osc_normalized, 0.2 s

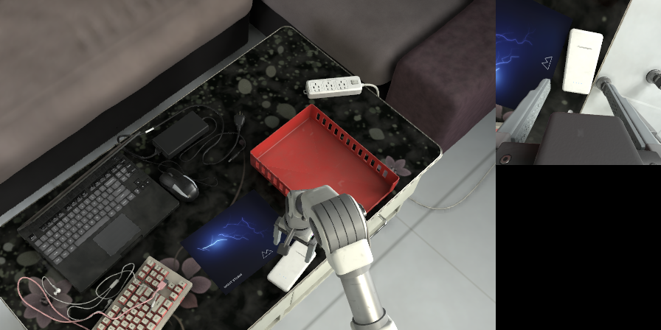R 423 -169 120, 0 0 -100, -97 -25 0, 80. Camera -25 504 1831, 35 -38 -86, -69 -73 4

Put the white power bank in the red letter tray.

[-0.023, -0.044, -0.076, 0.000, 0.003, -0.096, -1.00]
